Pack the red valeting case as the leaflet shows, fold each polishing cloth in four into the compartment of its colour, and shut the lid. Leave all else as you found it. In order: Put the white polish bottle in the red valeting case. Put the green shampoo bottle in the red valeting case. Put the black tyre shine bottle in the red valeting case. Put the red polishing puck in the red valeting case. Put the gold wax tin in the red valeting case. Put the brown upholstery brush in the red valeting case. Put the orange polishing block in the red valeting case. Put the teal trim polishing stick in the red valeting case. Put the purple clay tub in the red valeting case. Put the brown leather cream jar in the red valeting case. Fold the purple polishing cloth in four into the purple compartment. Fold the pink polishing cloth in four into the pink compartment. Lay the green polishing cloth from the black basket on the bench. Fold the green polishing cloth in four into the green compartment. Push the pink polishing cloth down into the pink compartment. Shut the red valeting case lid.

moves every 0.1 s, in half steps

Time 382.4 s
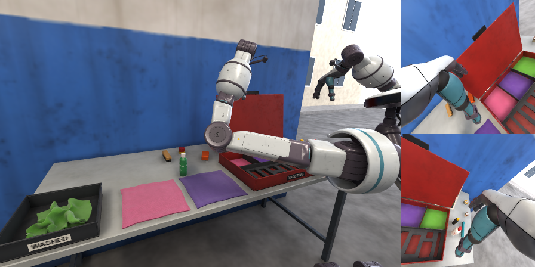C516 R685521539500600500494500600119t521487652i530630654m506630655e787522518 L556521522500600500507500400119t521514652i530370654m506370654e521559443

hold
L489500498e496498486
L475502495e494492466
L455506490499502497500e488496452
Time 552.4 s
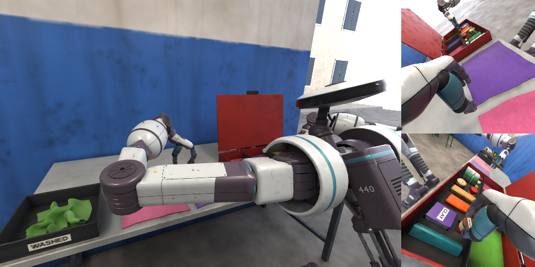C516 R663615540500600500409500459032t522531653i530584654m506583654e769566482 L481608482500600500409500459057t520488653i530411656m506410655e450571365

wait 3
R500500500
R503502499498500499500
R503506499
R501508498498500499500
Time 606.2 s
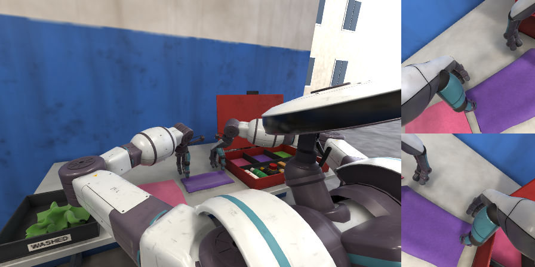C516 R529620504506597478454522586065t521515653i530601655m506601655e647567456 L481620482512598482534479408065t521485654i530399655m506400655e418571372

R496450484517500507500 L469442466518500508500
R494452474517500507500 L459448456517500507500
R495456469517500507500e524480491 L457458450515500506500
R497464466515500506500 L457470450513500505500
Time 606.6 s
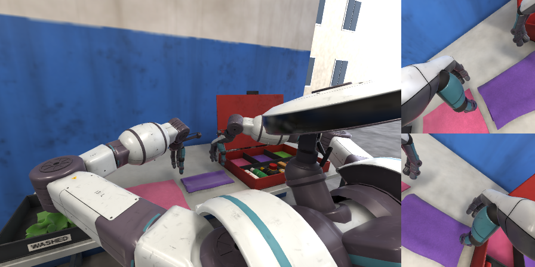C516 R528610500500600490453509588065t521515653i530601655m506601655e652564454 L473610474506600495535493407065t521485654i530399655m506400655e410566359

R499470465513500505500 L462478453509500505500
R501480470509500505500 L471490462505500503500
R499486481505500503500 L479494476503500502500
R499494490 L488498489502500501500
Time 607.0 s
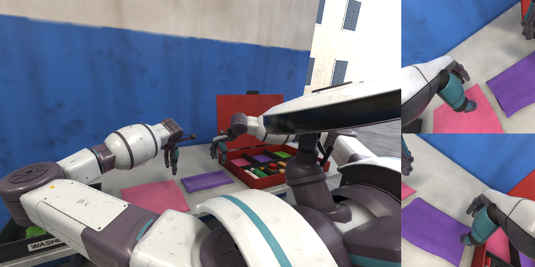C516 R527605494497600498453500588065t521515653i530601655m506601655e656563453 L467606466503600501535500406065t521485654i530399655m506400655e404567349

hold
R500502500500500500500 L498500499
hold
hold
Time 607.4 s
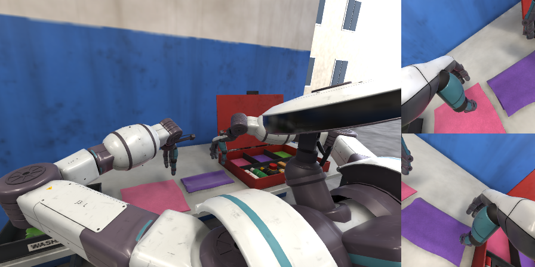C516 R527605494497600498453500588065t521515653i530601655m506601655e656563453 L466606466503600501535500406065t521485654i530399655m506400655e404567348

hold
R497500498500494500500t500505500i500497500m500496500
R495500497500486500500t500504500i500499500m500499500
R493500496500480500500t501508500i500496500m500498500
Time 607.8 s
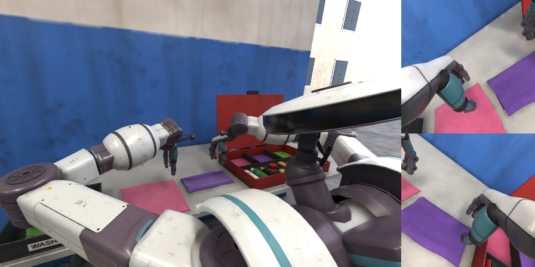C516 R527605493497600498449500586060t521518653i530599655m506599655e656563453 L466606466503600501535500406065t521485654i530399655m506400655e404566348

R490502494500474500500t500502500i500498500m500498500
R488502493502470501500t500503500i500497500
R487504490502466501500t500507499i500494499m500496499e506500497
R487504490500466500500t500499500i500499500m500499500
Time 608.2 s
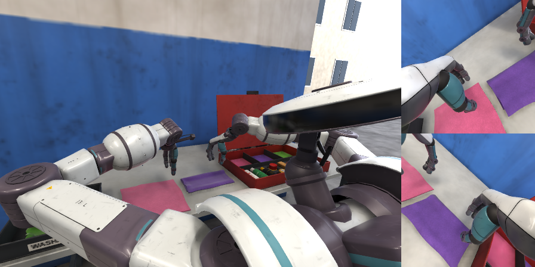C516 R524606492498600499431499573053t521522653i530595654m506597654e657564452 L466606466503600501535500406065t521485654i530399655m506400655e404566348

R486504492499466502500
R486506492499466502500
R484506491502464501500
R485508489502464501500
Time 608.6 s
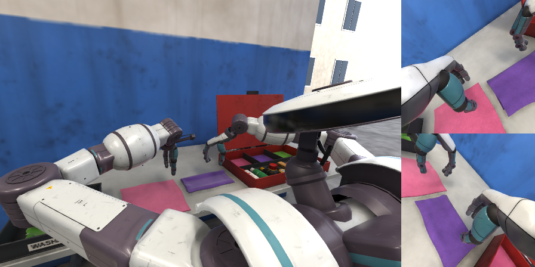C516 R521607490498600499413499550055t521520653i530596655m506596655e656565452 L466606466503600501535500406065t521485654i530399655m506400655e404566348

R485510489500466500500
R485508489499466502500
R487508490499466502500e487508506
R487512490500466500500e484508507 Le500494500
